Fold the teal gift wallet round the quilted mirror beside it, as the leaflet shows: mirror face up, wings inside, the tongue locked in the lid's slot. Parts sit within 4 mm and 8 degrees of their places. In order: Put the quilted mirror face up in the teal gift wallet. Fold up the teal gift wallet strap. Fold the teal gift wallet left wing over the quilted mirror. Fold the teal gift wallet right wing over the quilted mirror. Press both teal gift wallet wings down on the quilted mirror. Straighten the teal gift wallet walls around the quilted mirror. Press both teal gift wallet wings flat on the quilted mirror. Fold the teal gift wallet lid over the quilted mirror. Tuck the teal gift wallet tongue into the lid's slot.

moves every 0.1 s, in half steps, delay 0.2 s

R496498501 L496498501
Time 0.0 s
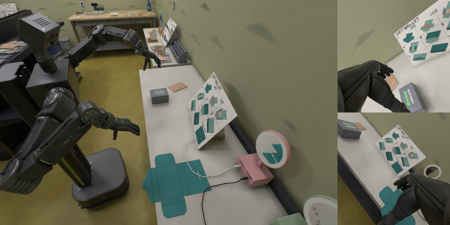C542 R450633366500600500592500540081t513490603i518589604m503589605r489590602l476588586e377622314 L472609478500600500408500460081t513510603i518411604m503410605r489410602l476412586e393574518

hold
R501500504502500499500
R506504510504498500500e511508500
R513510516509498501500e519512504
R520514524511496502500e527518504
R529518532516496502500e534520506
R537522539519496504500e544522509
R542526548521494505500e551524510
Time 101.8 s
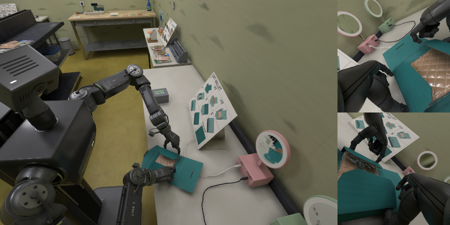C542 R496684342532594513586466537032t512509591i513570591m505536563r492534555l482533550e456653252 L502683379496599487411502546048t512502604i512419604m505464562r492467556l482467550e448609455

R533496491500484500500 L509502495500482500500t504500500
R538496487500480500500e505462474 L512504491500478500500
R546496486500476500500 L515504488500474500500t503499500
R551498487500472500500 L516504487500472500500
R555498487500470500500t501500500 L515502488500470500500
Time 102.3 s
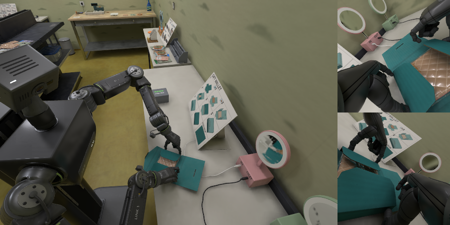C542 R501684341530594515583466544031t514509591i513570591m505536563r492534555l482533550e456650249 L503683378496599487407502538049t513503604i513419605m505464562r492467556l482467550e448611454

R557500487500470500500 L515500488500468500500i500501499
R557498487502470499500t500499500 L515498488500468500500
R558498488502470499500 L514498486500468500500
R556496489502470499500t499500500 L513498484499468498500
R554496490502470499500 L512500482499468498500t501499501i500499500
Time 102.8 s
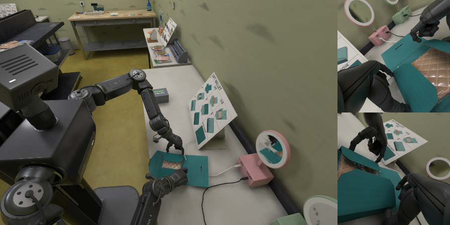C542 R512684339527594521572466560032t514509591i513570591m505536563r492534555l482533550e458642245 L507683376498599486402501519048t514502603i513420605m505464562r492467556l482467550e452614451

R548496492500472500500 L512500480499470498500t500500501
R544496492500474500500 L510500481500474500500
R538498494500478500500 L509500484500478500500
R532496494502482499500 L508498486500480500500e520504475
R522496496502488499500 Lt500500499e514502482
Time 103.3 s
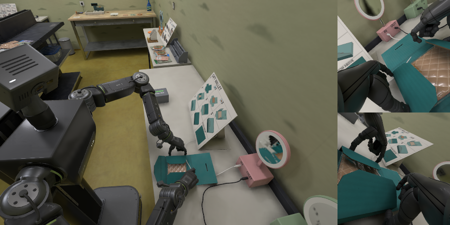C542 R522684337521594526558466574032t512509591i513570591m505536563r492534555l482533550e465629246 L510683373502599486400501497048t514502604i512419604m505464562r492467556l482467550e457617445

hold
hold
R500498500 L497500499t499500500
Li501499500
hold
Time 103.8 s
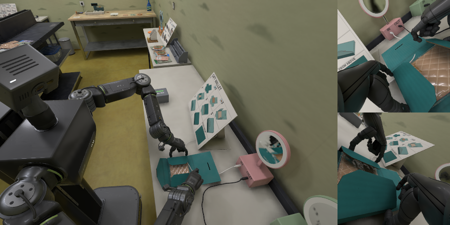C542 R525684337520594528554465577032t513509591i513570591m505536563r492534555l482533550e467624248 L510683372503599486400501491048t513502604i512419604m505464562r492467556l482467550e459617443

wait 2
Li501500500
Rt501501500e496518500
Re488538496 Li501501501
Re481556496
Re475568497
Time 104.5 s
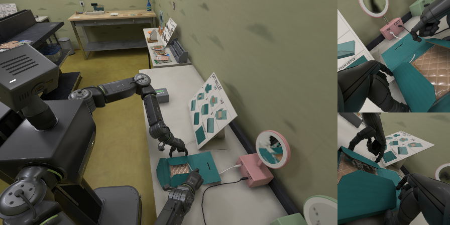C542 R526684337520594528554466577032t513509591i513570591m505536563r492534555l482533550e467626247 L510683372503599486400501491048t512502604i512418604m505464562r492467556l482467550e459617443

Re475570501
Re480556503
hold
Li501501500
hold
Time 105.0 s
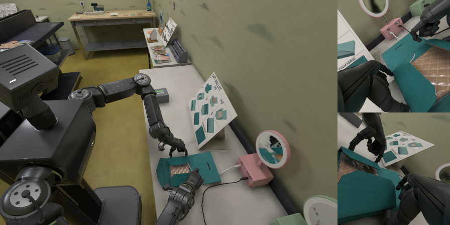C542 R526684337520594528554466577031t513509591i513570591m505536563r492534555l482533550e462637247 L510683372503599486400502491048t512502604i512419605m505464562r492467556l482467550e459617443

hold
Rt501500499
Li501501500
hold
R497496503500498500500
R498496507
R497496510
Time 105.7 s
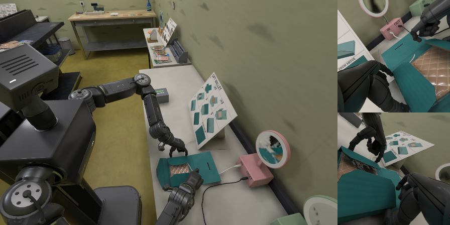C542 R526684337520594528554466577031t513509591i513570591m505536563r492534555l482533550e462638247 L510683372503599486400501491048t512502604i512419605m505464562r492467556l482467550e459617443

R497496510
hold
R496496501 L497498503
R496496491t500499500 L496498512500498500500
R498496479500498500500 L494498524502498499500
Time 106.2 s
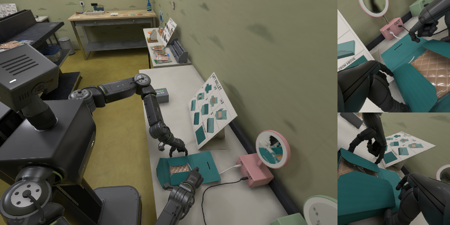C542 R525683338520594528553466577031t513509591i513570591m505536563r492534555l482533550e463637248 L510683372503599486400501491048t512502604i512419605m505464562r492467556l482467550e459617443

R503496469500494500500 L488494535504502499500i501501500
R508494465500490500500 L484490536506510498500
R509488469500486500500 L482484526510522492500
R510480475500484500500t500501500 L485480510514530486500i499499500e484484519
R507474480502482499500 L486478501516536481500e488484513
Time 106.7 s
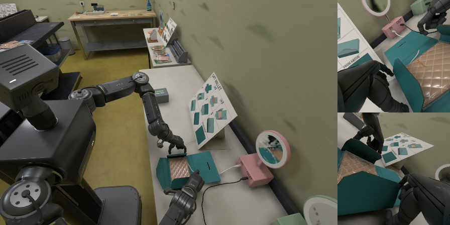C542 R526683334519594529551466579032t513508591i513570591m505536563r492534555l482533550e462635245 L509682377503599488400502493047t512502604i513420605m505464562r492467556l482467550e456617447

R502470484502482499500 L485476495517540478500e488484513
R496470489504482499500 L484474493517542476500e488482513
R486470492503482497500e498498494 L482474492517542476500
R476476499503480497500 L480476493517542476500
R469478503503480497500 L480476493517540476500
